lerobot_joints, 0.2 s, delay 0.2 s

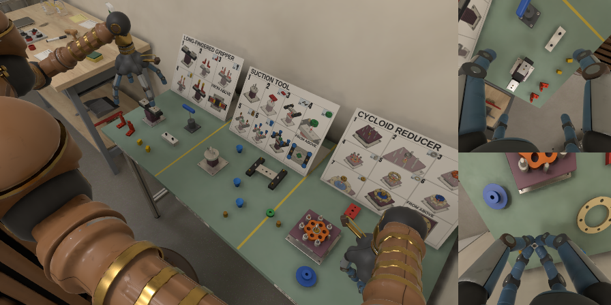R joints 76 94 -115 96 91 -64 71, 597 -588 92, 0 -1 -100, 61 -79 1, 10, tips 0 -14 179, 15 0 179, 0 16 180, -15 0 179. L joints -89 -61 99 133 73 -115 126, 449 446 214, 0 0 -100, 0 -100 0, 195, tips 0 110 179, 110 0 179, 0 -110 179, -110 0 179. Torso joints 424. Base. Camera 184 -621 900, 37 57 -73, 81 -59 -6
{"right_j1.pos": 75.9, "right_j2.pos": 93.8, "right_j3.pos": -115.4, "right_j4.pos": 95.8, "right_j5.pos": 91.0, "right_j6.pos": -64.1, "right_j7.pos": 71.0, "right_grip.pos": 5, "right_thumb_x.pos": 0.0, "right_thumb_y.pos": -14.3, "right_thumb_z.pos": 179.0, "right_index_x.pos": 14.8, "right_index_y.pos": 0.1, "right_index_z.pos": 178.6, "right_middle_x.pos": -0.1, "right_middle_y.pos": 15.6, "right_middle_z.pos": 179.8, "right_ring_x.pos": -15.5, "right_ring_y.pos": -0.2, "right_ring_z.pos": 179.1, "left_j1.pos": -89.4, "left_j2.pos": -61.4, "left_j3.pos": 99.0, "left_j4.pos": 132.8, "left_j5.pos": 73.2, "left_j6.pos": -115.2, "left_j7.pos": 126.2, "left_grip.pos": 100, "left_thumb_x.pos": 0.0, "left_thumb_y.pos": 109.8, "left_thumb_z.pos": 178.8, "left_index_x.pos": 109.8, "left_index_y.pos": 0.0, "left_index_z.pos": 178.8, "left_middle_x.pos": 0.0, "left_middle_y.pos": -109.8, "left_middle_z.pos": 178.8, "left_ring_x.pos": -109.8, "left_ring_y.pos": 0.0, "left_ring_z.pos": 178.8, "t1.pos": 424.0, "forward.pos": 0.0, "left.pos": 0.0, "turn_left.pos": 0.0}

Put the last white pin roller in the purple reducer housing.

{"right_j1.pos": 74.3, "right_j2.pos": 95.7, "right_j3.pos": -112.9, "right_j4.pos": 99.0, "right_j5.pos": 92.4, "right_j6.pos": -66.5, "right_j7.pos": 40.7, "right_grip.pos": 0, "right_thumb_x.pos": 0.0, "right_thumb_y.pos": -3.8, "right_thumb_z.pos": 173.5, "right_index_x.pos": 1.3, "right_index_y.pos": -0.9, "right_index_z.pos": 170.6, "right_middle_x.pos": -0.1, "right_middle_y.pos": -0.9, "right_middle_z.pos": 169.9, "right_ring_x.pos": 0.1, "right_ring_y.pos": -0.2, "right_ring_z.pos": 170.1, "left_j1.pos": -89.5, "left_j2.pos": -61.5, "left_j3.pos": 99.2, "left_j4.pos": 132.9, "left_j5.pos": 73.5, "left_j6.pos": -115.3, "left_j7.pos": 126.3, "left_grip.pos": 100, "left_thumb_x.pos": 0.0, "left_thumb_y.pos": 109.8, "left_thumb_z.pos": 178.8, "left_index_x.pos": 109.8, "left_index_y.pos": 0.0, "left_index_z.pos": 178.8, "left_middle_x.pos": 0.0, "left_middle_y.pos": -109.8, "left_middle_z.pos": 178.8, "left_ring_x.pos": -109.8, "left_ring_y.pos": 0.0, "left_ring_z.pos": 178.8, "t1.pos": 422.1, "forward.pos": 0.0, "left.pos": 0.2, "turn_left.pos": 0.0}
